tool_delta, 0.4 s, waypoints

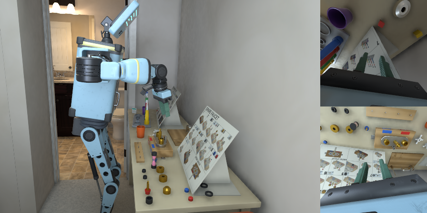R 38 271 1049, 23 97 12, -44 0 90, 33. L 23 362 1943, 15 95 -26, 86 0 51, 34. Base. Camera 1317, 1 22 98, 100 -4 0

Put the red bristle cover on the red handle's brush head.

R500500500500500500500 L560512531508496523500 B500500500
